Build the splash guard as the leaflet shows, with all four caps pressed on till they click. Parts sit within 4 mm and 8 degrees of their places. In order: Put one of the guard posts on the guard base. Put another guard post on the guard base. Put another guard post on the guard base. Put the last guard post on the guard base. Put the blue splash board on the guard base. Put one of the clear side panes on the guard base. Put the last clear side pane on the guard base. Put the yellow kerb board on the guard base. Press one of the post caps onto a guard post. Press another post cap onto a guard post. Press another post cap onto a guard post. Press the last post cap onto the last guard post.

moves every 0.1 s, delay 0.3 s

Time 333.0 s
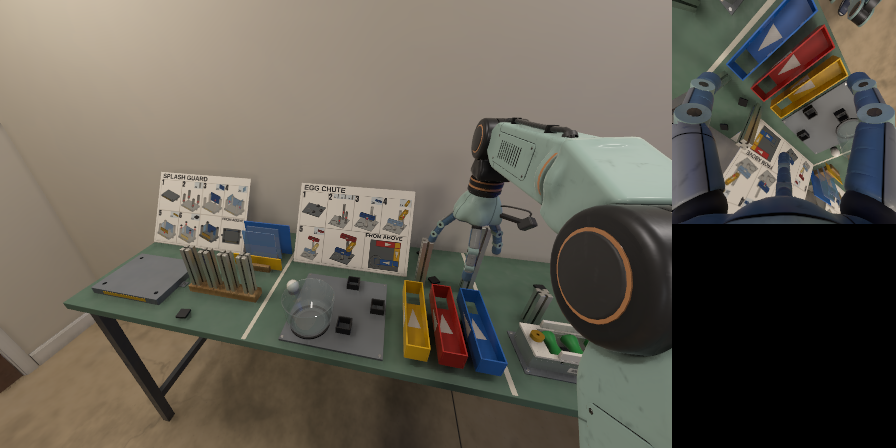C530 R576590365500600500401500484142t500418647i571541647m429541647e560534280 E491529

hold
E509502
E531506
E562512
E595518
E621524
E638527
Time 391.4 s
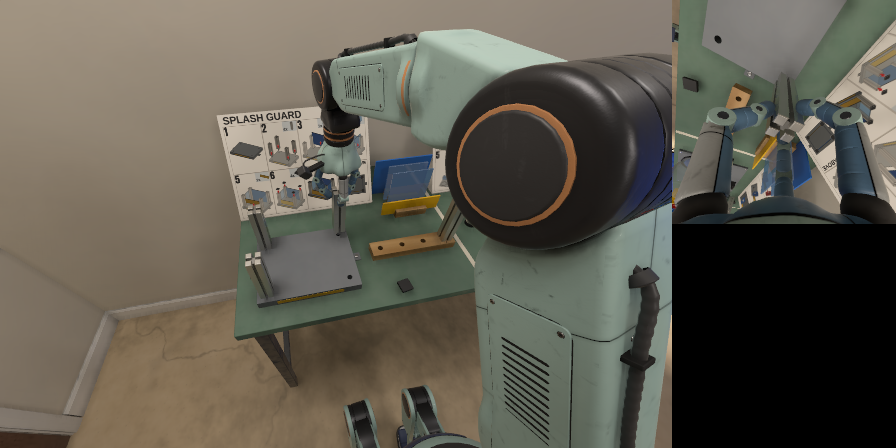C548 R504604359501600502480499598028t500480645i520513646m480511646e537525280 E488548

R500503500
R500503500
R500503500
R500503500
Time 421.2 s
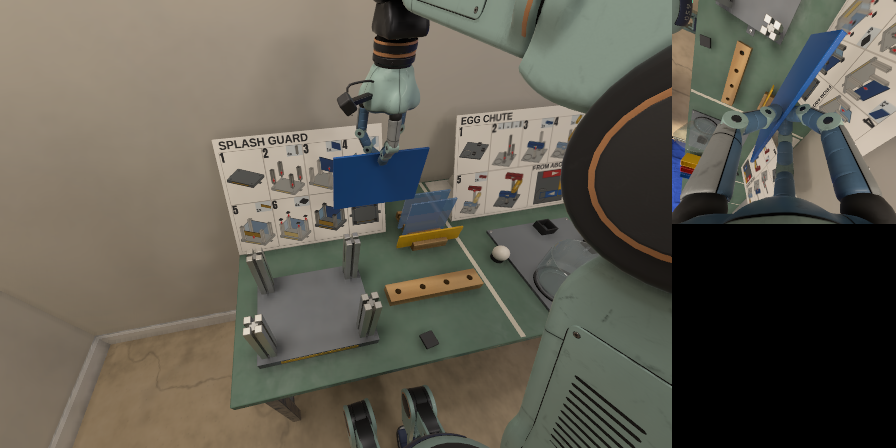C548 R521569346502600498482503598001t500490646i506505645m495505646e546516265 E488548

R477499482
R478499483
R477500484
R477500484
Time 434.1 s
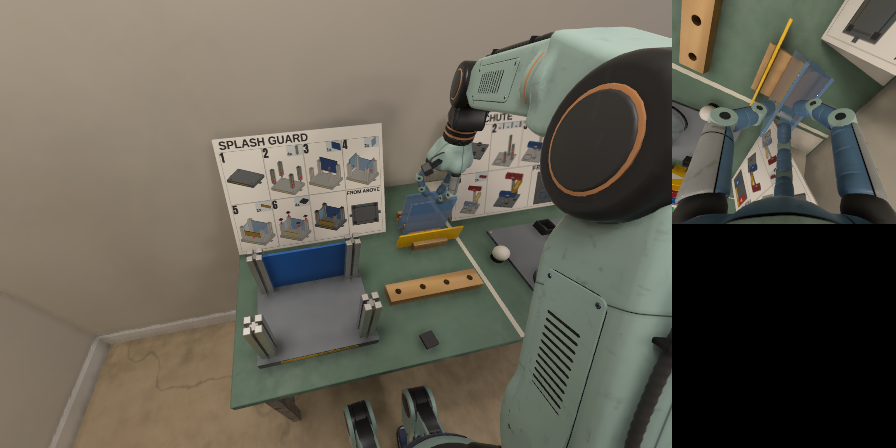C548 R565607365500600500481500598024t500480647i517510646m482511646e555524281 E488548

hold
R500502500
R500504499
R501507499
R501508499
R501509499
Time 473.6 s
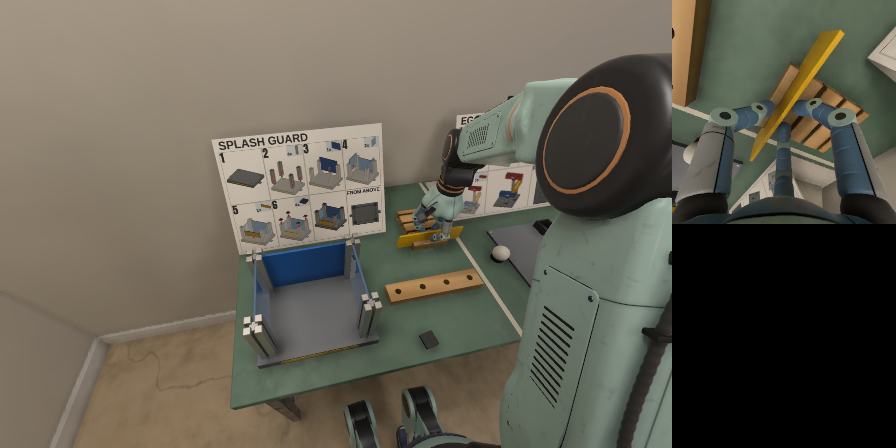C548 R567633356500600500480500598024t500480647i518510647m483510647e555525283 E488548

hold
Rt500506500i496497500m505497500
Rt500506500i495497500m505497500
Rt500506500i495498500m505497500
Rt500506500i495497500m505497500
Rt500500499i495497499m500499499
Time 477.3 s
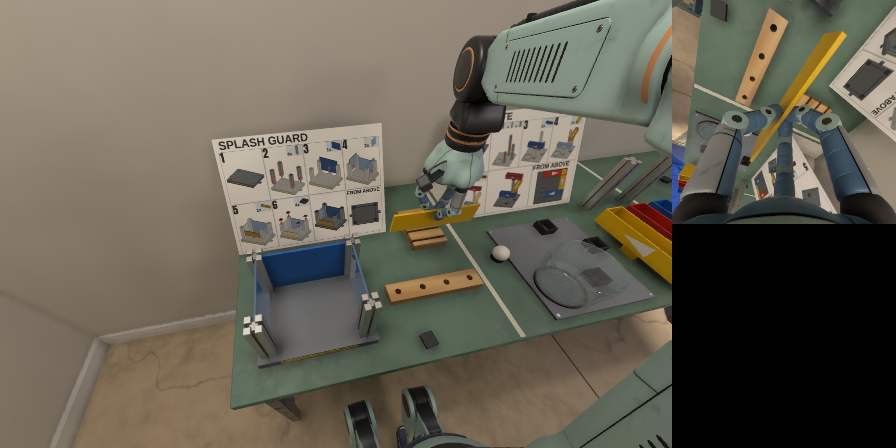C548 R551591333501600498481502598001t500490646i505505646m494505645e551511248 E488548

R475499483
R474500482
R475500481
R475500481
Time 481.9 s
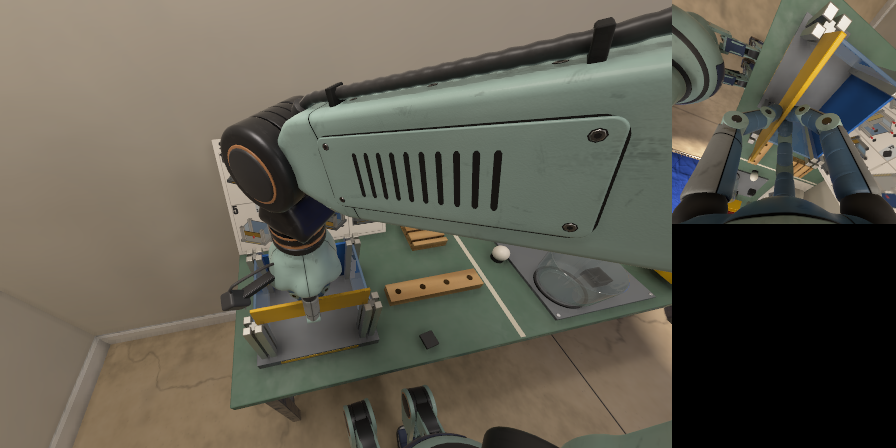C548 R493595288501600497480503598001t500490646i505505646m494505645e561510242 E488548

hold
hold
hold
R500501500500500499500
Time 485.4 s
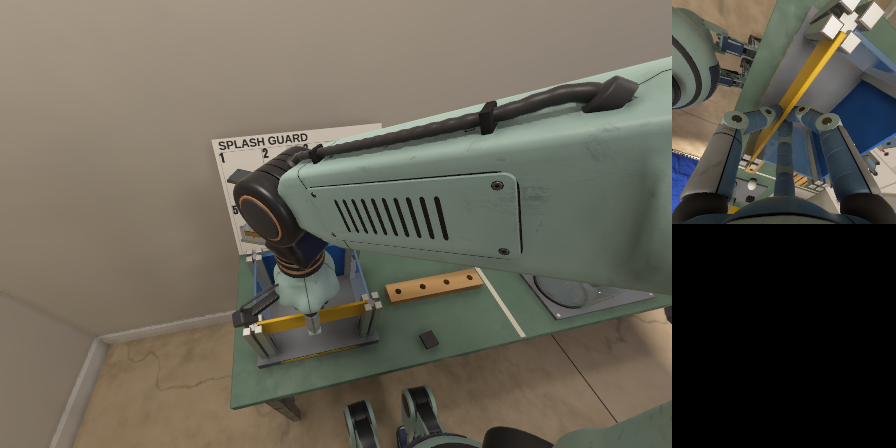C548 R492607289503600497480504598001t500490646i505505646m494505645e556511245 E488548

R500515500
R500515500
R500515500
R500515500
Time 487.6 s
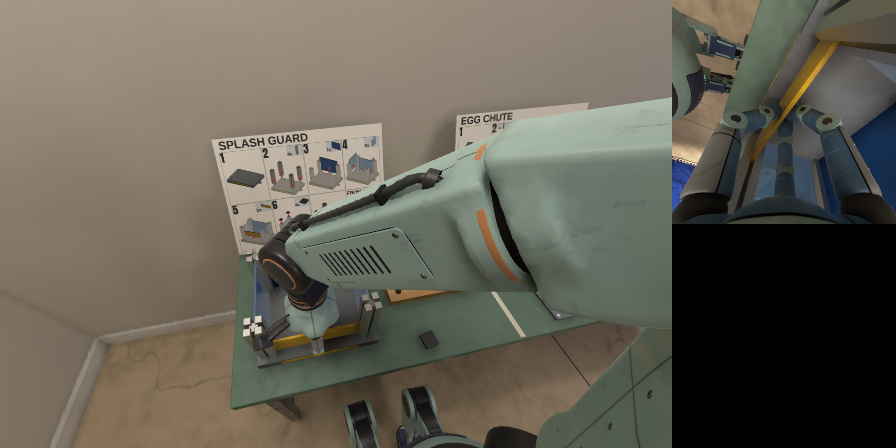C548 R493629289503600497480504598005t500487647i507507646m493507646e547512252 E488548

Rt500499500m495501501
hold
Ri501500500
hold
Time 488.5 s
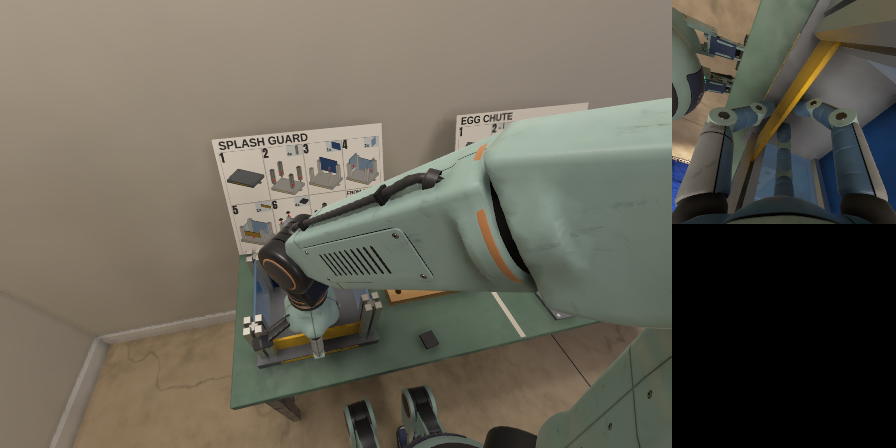C548 R493628289503600497480504598025t500479646i518511646m483510646e548512252 E488548

R500467500
R500468499
R500468499
R500466500
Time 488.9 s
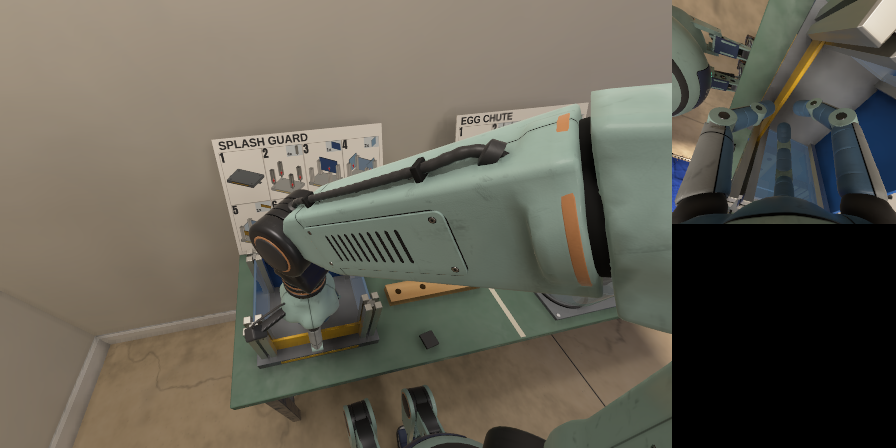C548 R492615289502600497480503598025t500479646i518511646m483510646e554511247 E488548

R499468500
R501470501
R507476503
R515483505500499500500
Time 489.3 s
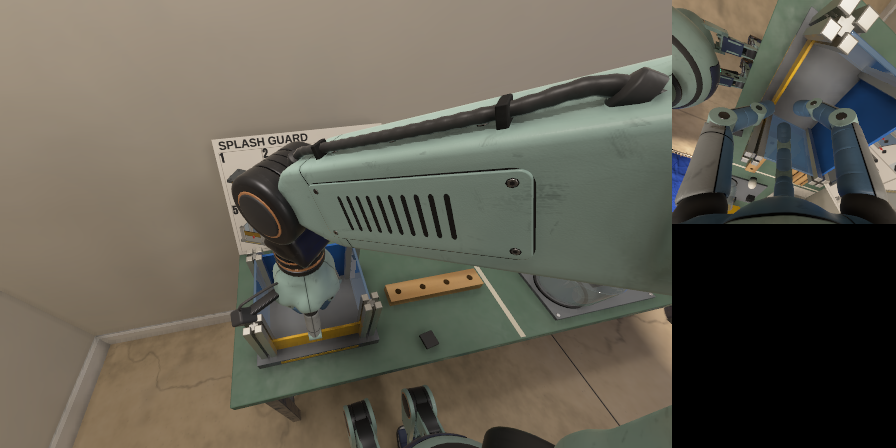C548 R492601288502600497480503598025t500479646i518511646m483510646e559510244 E488548

R523491507500498500500
R529497508501497500500
R530501510501497500500
R531501511501498500500
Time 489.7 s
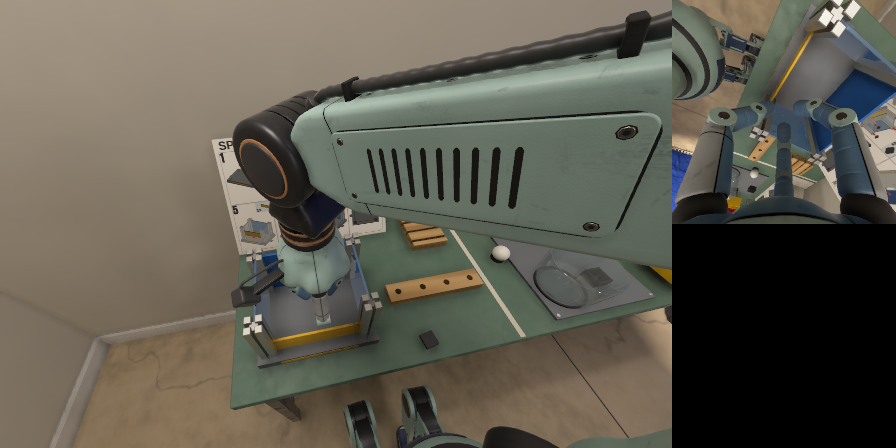C548 R499593290502600497478503598025t500479646i518511646m483510647e563510239 E488548

R531501511501498500500
R532501510501497500500
R531500510501497500500
R531500510501497500500
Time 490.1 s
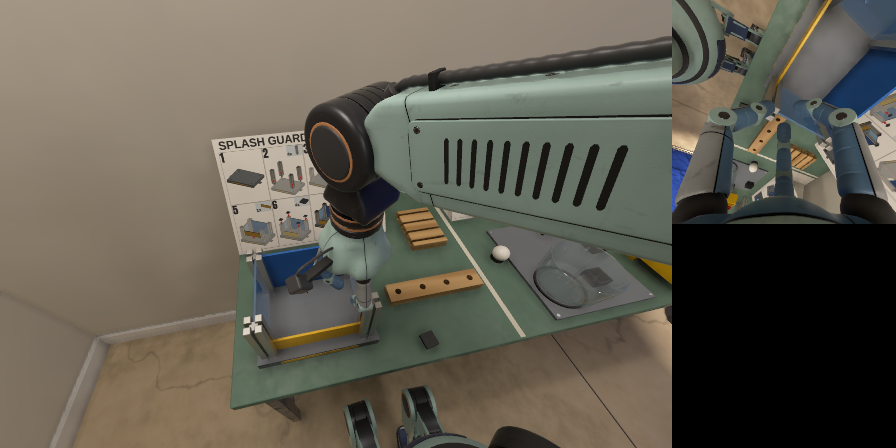C548 R512593295501600498475502597025t500479646i518511646m483510647e566510231 E488548

R531502511501497500500
R531503511501497500500
R529505510
R527508509501498499500
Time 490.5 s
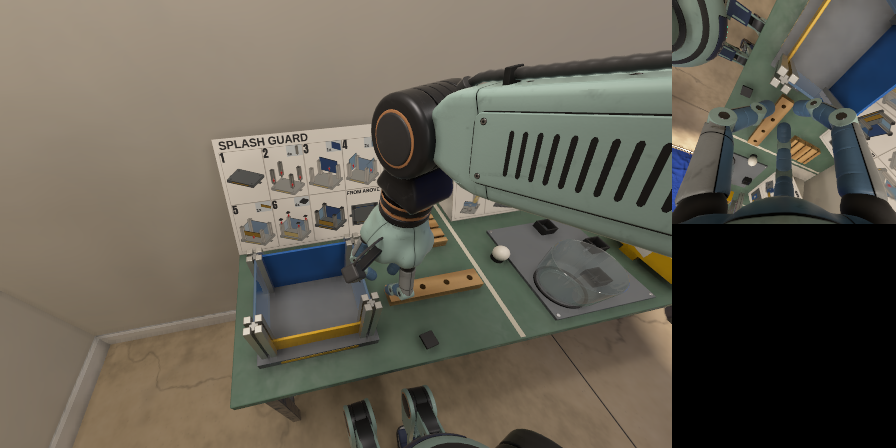C548 R526594299500600499470501595025t500479646i518511646m483510647e563510224 E488548

R525514510501498499500
R522520510
R520523509500499499500
R520523508
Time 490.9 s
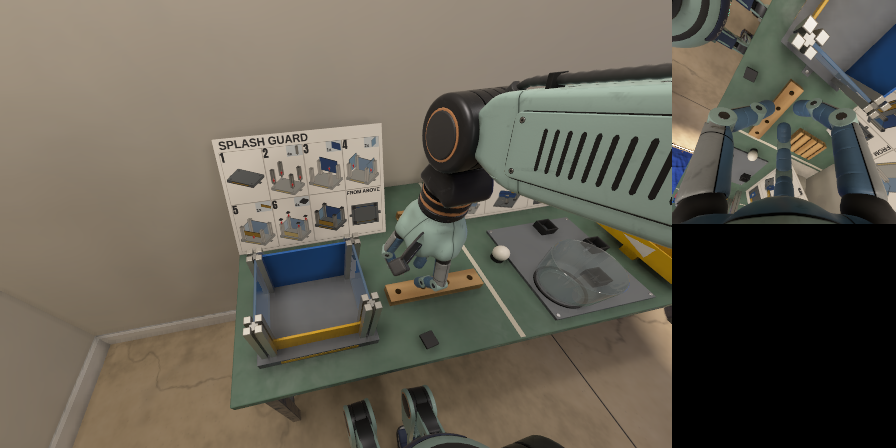C548 R538598304499600500467500594025t500479646i518511646m483510647e557510223 E488548

R517520506501499499500
R512515504
R506507501
R502502500500500500500
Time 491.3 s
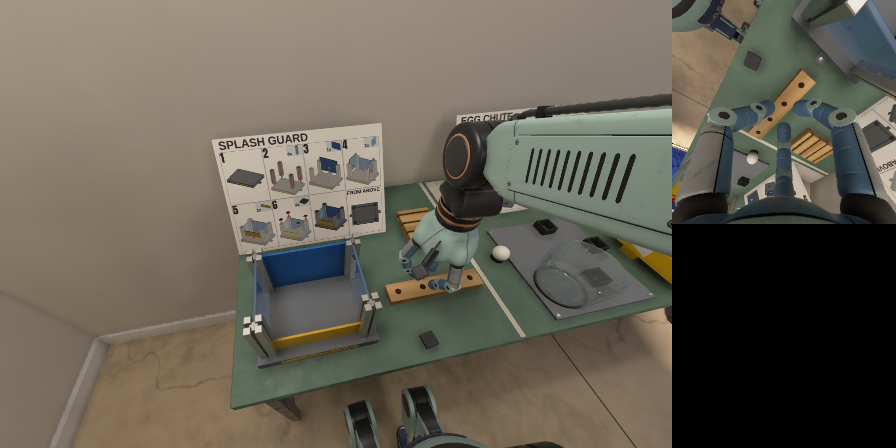C548 R546607307500600500465500594025t500479646i518511646m483510647e553510228 E488548

hold
R500500500
B498500500
B490500500
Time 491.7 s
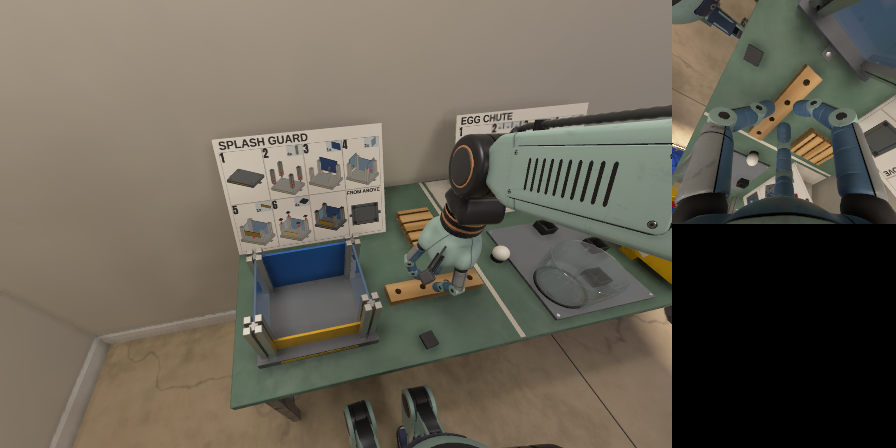C548 R548609308500600500465500594025t500479646i518511646m483510647e552510229 E488548

B475500500
B463500500
B460500500
B468500500
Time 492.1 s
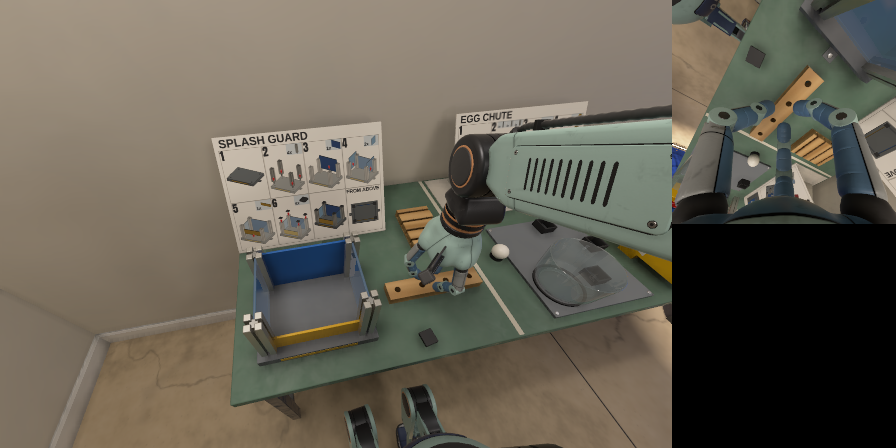C549 R548609307500600500465500594025t500479646i518511646m483510647e552509227 E488548

B484500500
hold
hold
hold
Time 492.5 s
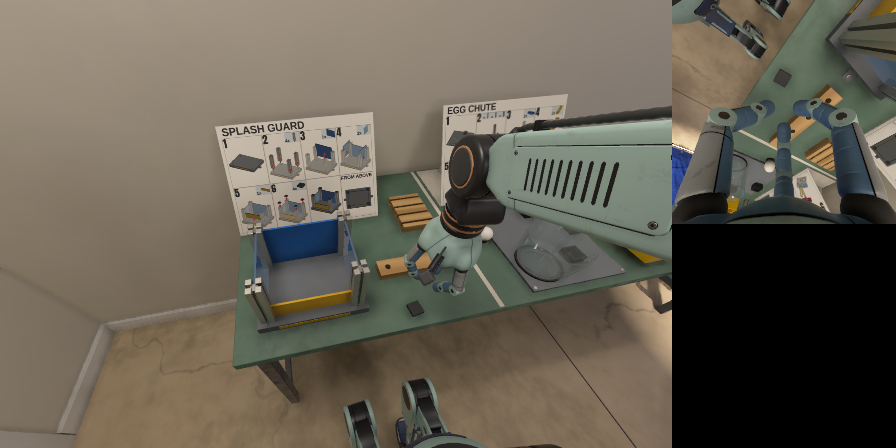C548 R548609308500600501465499594025t500479646i518511646m483510647e552510230 E488548

hold
hold
hold
R500505500t500495500i505502500m495503500
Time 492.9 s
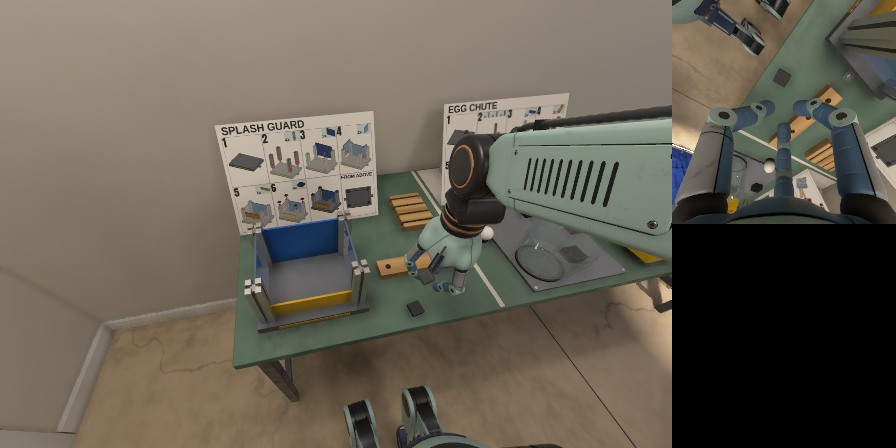C548 R548609308500600500465500594025t500479646i518511646m483510647e552510229 E488548

R500511500t500485500i513507500m487508500
R500518500
R500523500
R500524500m496502500
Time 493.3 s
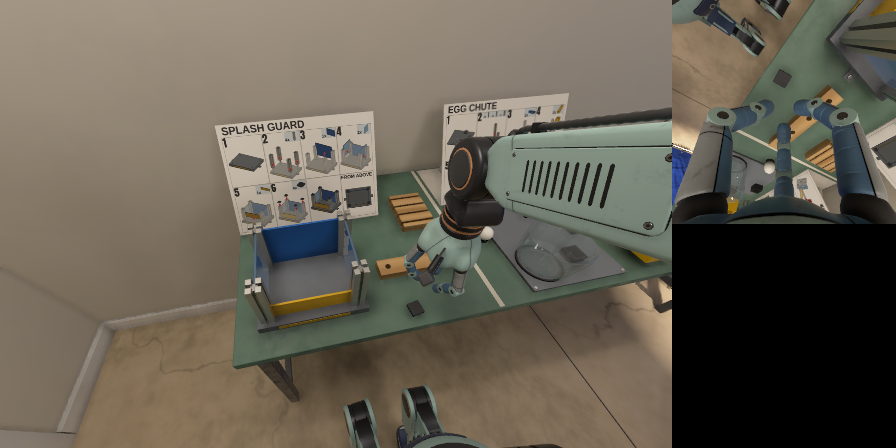C548 R548611308500600500465500594035t500474646i522513646m478513647e552510230 E488548

R499524500
R499525500
R500524500
R500524500
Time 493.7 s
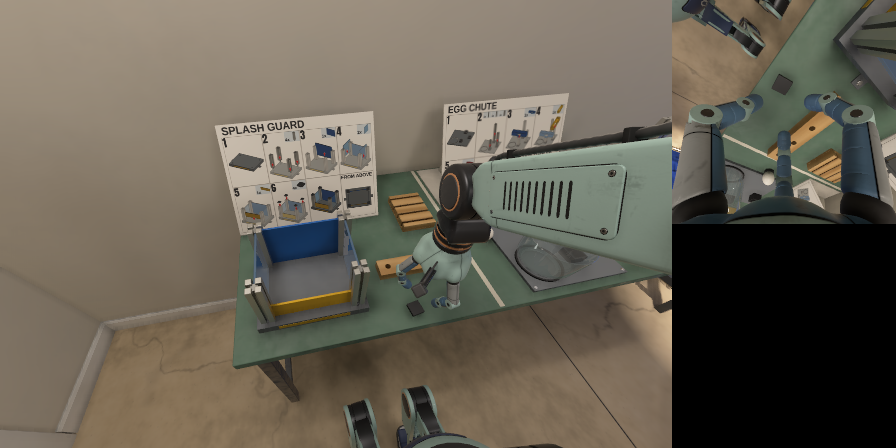C548 R548622308500600500465500594054t500465646i530517646m470518647e552510236 E488548

R500523500
R500517500
R500512500
R500507500
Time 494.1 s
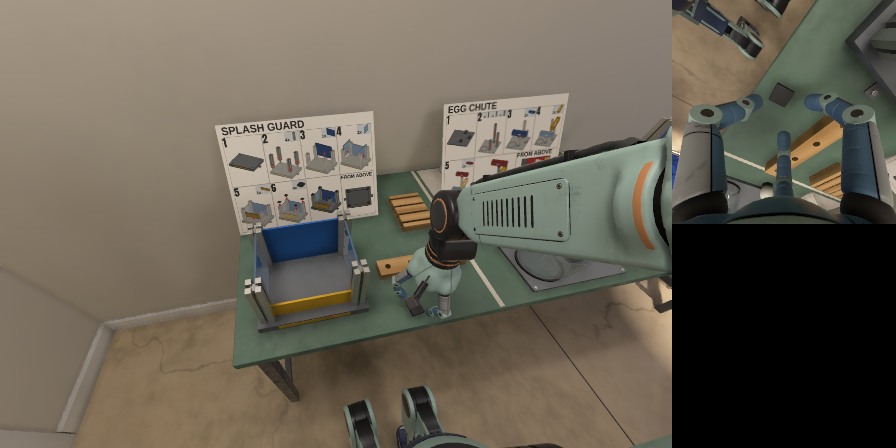C548 R548632308500600500465500594055t500465646i530518646m469518647e551510244 E488548

R500503500
R500501500
hold
hold
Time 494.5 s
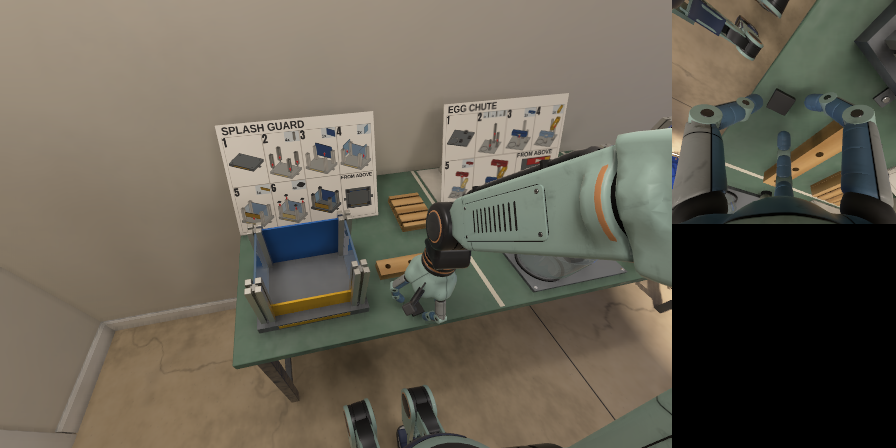C548 R548636308500600500465500594055t500465646i530518646m469518647e551511247 E488548

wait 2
R500502500
R500505500
R500507499
R500509499
R500510499
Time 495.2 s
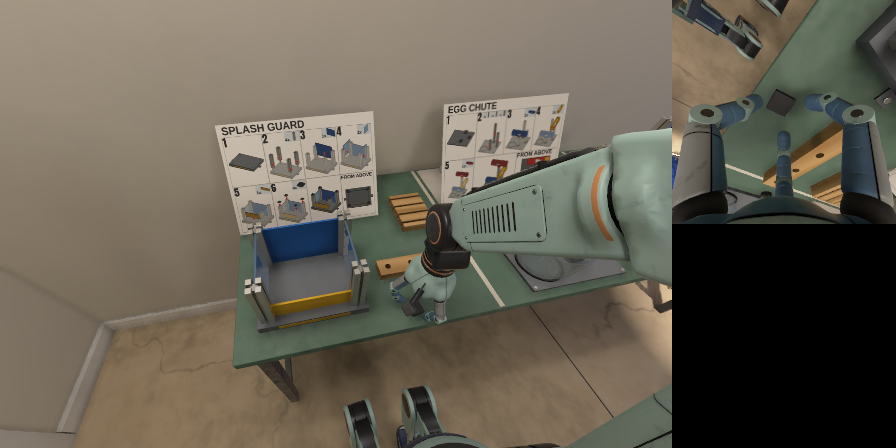C548 R548637308500600500465500594055t500465646i530518646m469518647e551511248 E488548

R500510500
R500508500
R500505500
hold
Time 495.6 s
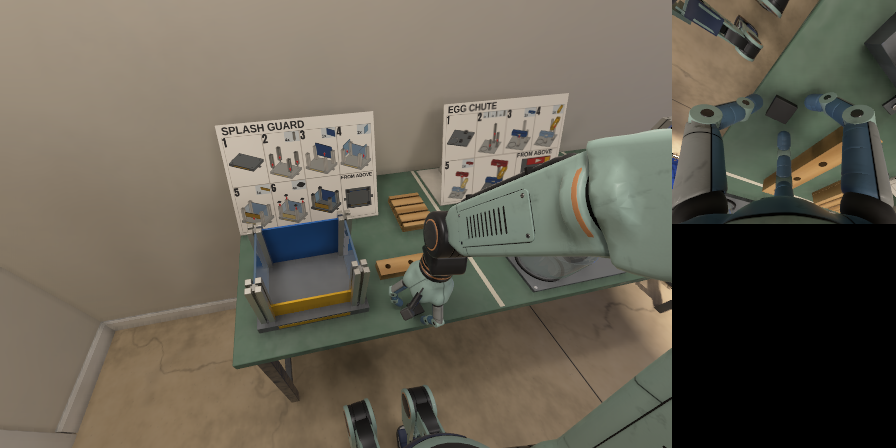C548 R548641307500600500465500594055t500465646i530518646m469518647e551512251 E488548

R500501500
hold
hold
R499500500
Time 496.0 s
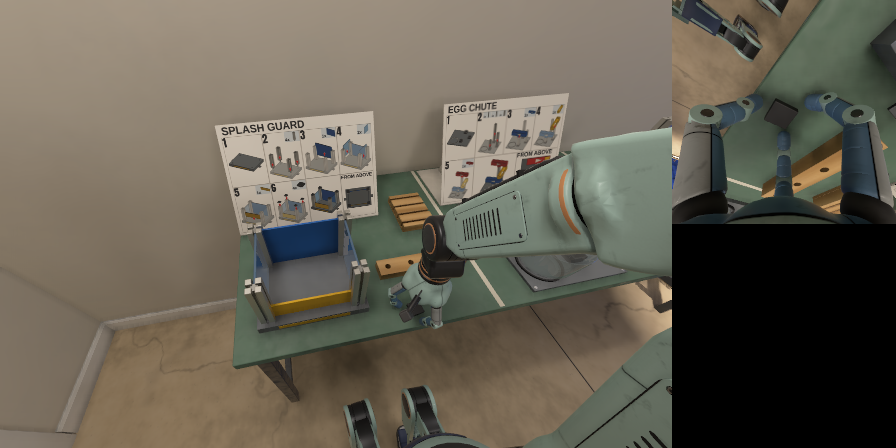C548 R548643307500600500465500594055t500465646i530518646m469518647e551512253 E488548

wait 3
Rt500504500i496498500m504498500
hold
Rt500504500m504498500
Rt500504500i496498500m504498500
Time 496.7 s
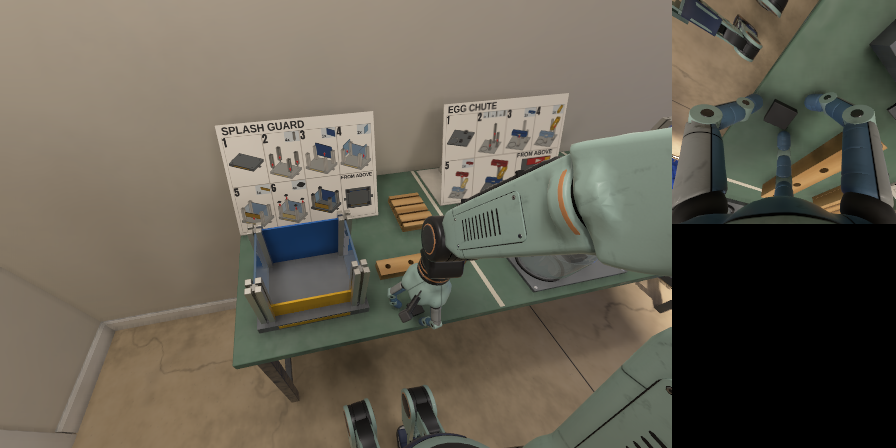C548 R548643307500600500465500594053t500465646i530517646m470517647e550512253 E488548

Rt500504500i496498500m504498500
Rt500504500m504498500
Rt500504500i496498500m504497500
Rt500504500i497498500m504497500
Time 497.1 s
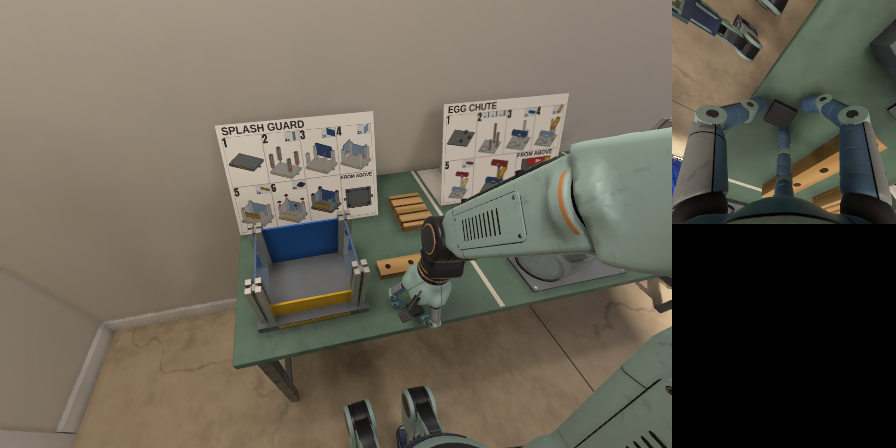C548 R548643307500600500465500594042t500471646i525515646m475515647e551512253 E488548

Rt500504500i497498500m504497500
Rt500499500i499499500m502499500
Rt500503499i495497498m505497498
Rt500508497i490494496m510494495
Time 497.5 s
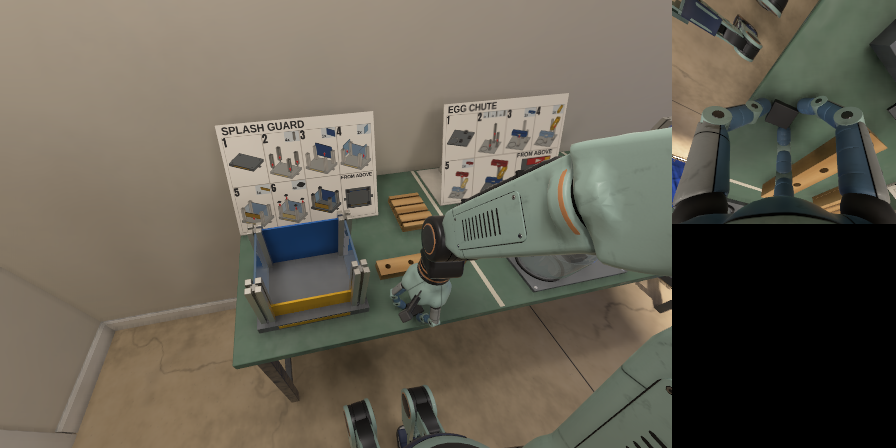C548 R548643307500600501465500594034t500475647i522513647m478512647e551512253 E488548

Rt500512496i486492494m514492494
Rt500510496i487493494m513493494
hold
hold
R500498500
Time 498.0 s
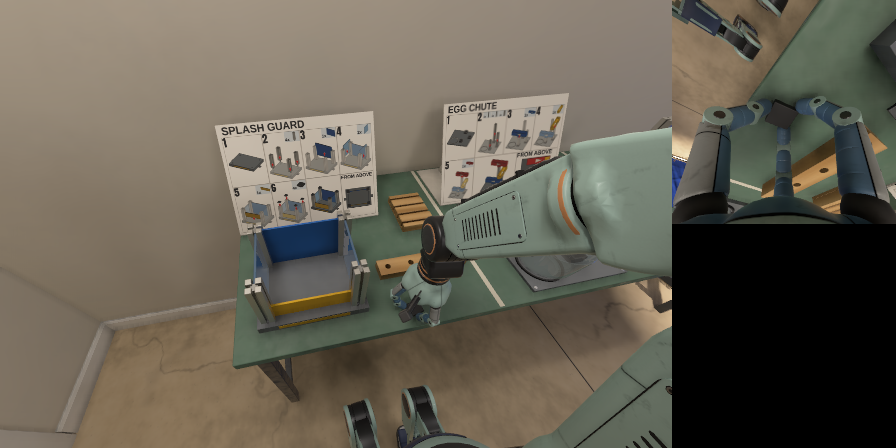C548 R548643307500600500465500594031t500477646i521512646m480511646e551512253 E488548

R500496500
R500494500
R500492500
R500491500
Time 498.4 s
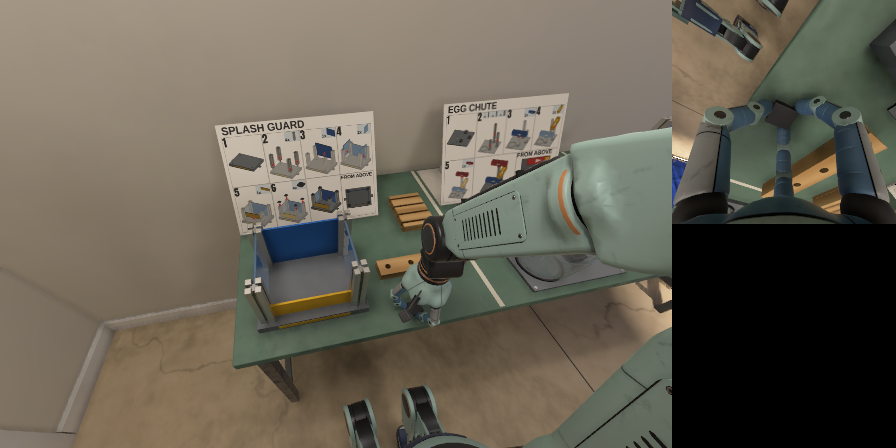C548 R548642307500600500465500594031t500477646i521512646m480511646e551512252 E488548

R500491500
R500493500
R500496500
R500498500
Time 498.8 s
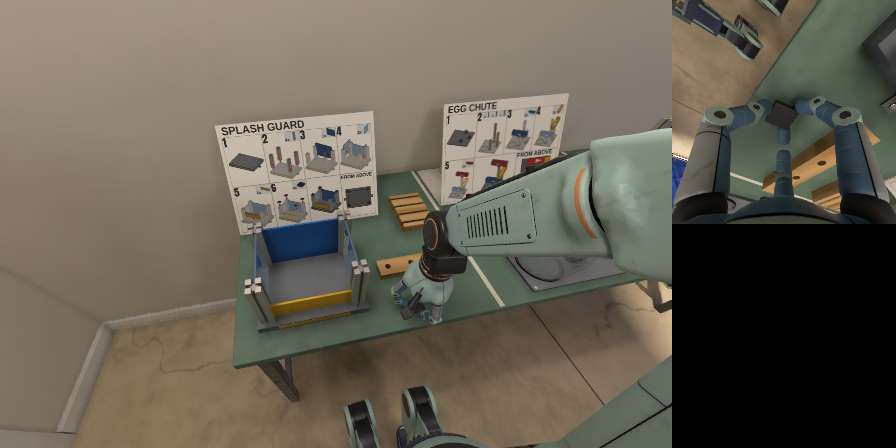C548 R548638307500600501465499594031t500477646i521512646m480511646e551511248 E488548

R501498500
R501499500
hold
hold
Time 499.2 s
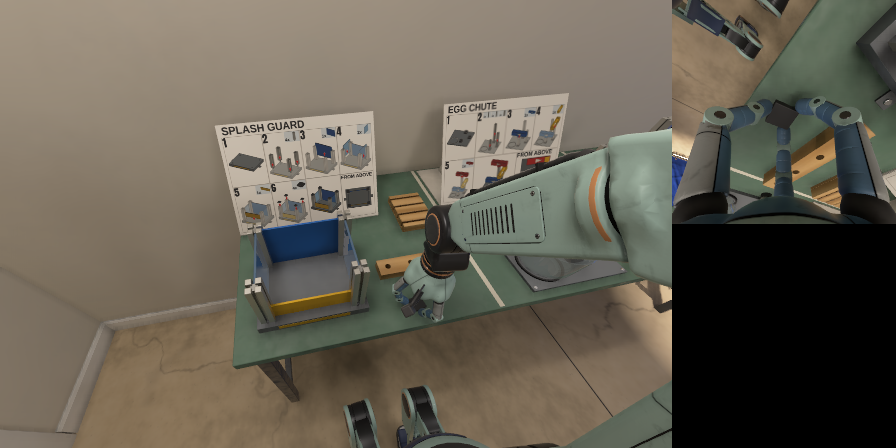C548 R548637307500600500465500594031t500477646i521512646m480511646e551511247 E488548

R500493501
R500485501500501500500
R500477500500502500500
R500471501500502500500
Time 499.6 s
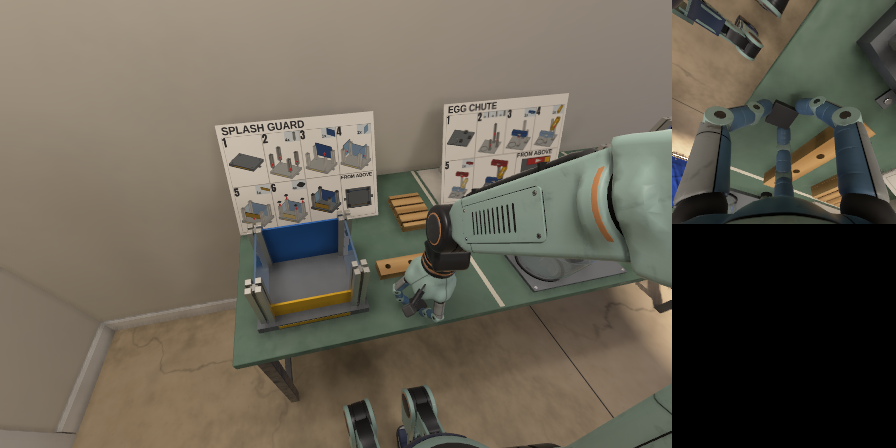C548 R548635307500600500465500594031t500477646i521512646m480511646e551511246 E488548

R500468502500502500500
R499468502500502500500i487494494m513494494
R498467502499502500500
R499467502499502500500
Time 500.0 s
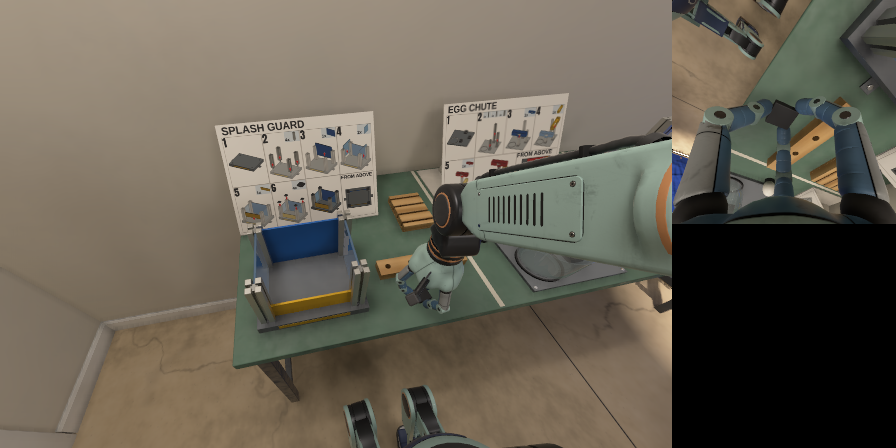C548 R548624308500600501468499595031t500477646i521512646m480511646e552510237 E488548

R500466502500502500500
R500465501500502500500
R499467502499502500500
R497470503499502500500
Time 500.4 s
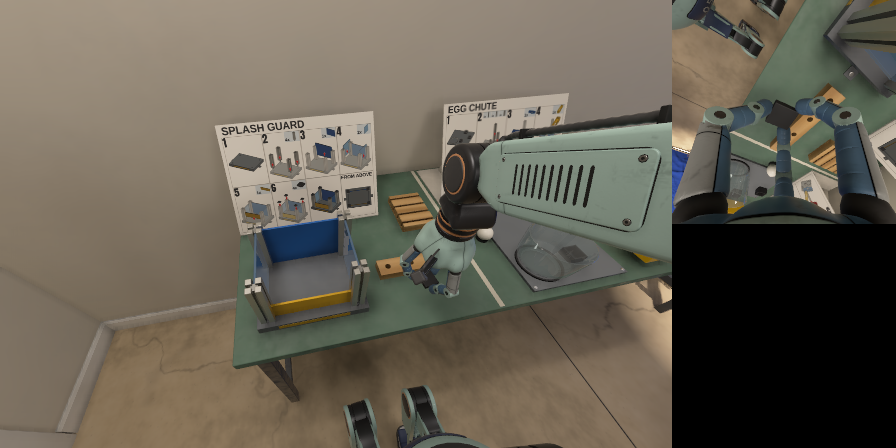C548 R547609309500600501471499596031t500477646i521512646m480511646e552510229 E488548

R492476505500502500500
R485482505500502500500
R477491507
R471497510500501500500
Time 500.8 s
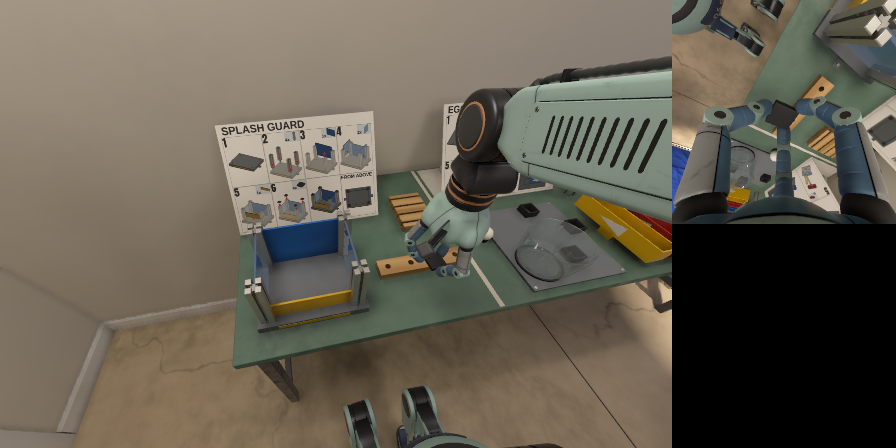C548 R546595310500600501474499597031t500477646i521512646m480511646e553510226 E488548

R468500511501501500500
R468500510501501500500
R468499509
R469499509501501501500
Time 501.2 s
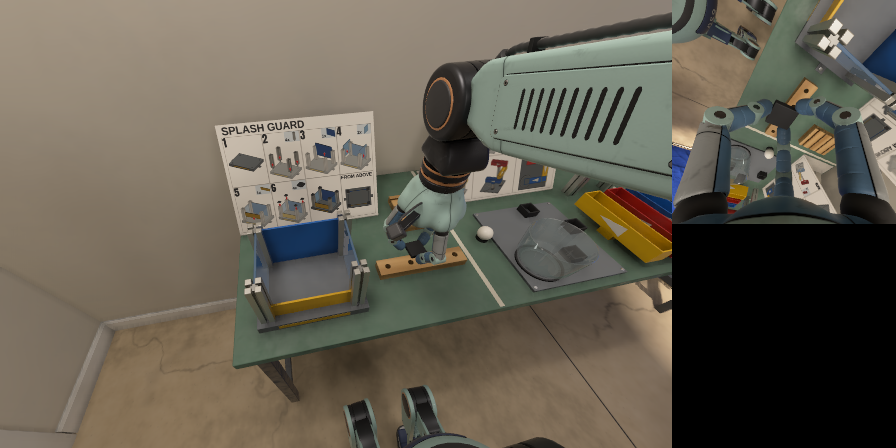C548 R534593314501600501476499597031t500477646i521512646m480511646e556509232 E488548

R469501509501502501500
R468501509
R467501509500501500500i486495494m514495494
R468500509500501500500
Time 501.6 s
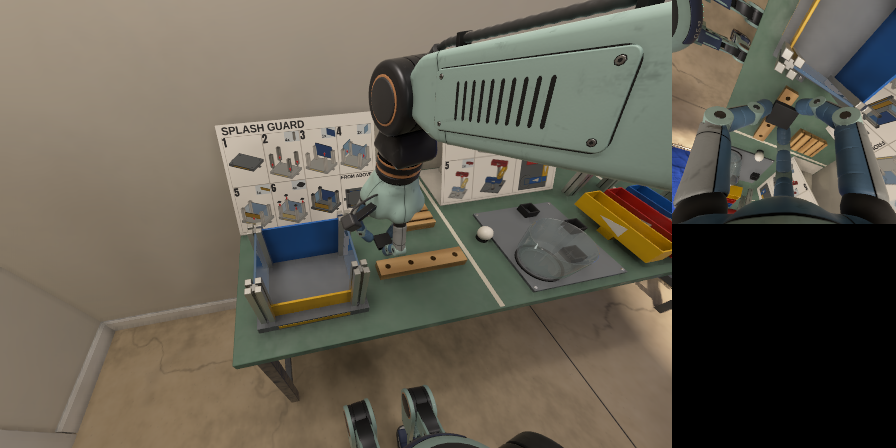C548 R520593318501600502478498597031t500477646i521512646m480511646e555510240 E488548

R468500509501501500500
R467500509501501501500
R468500509501501501500
R468501510
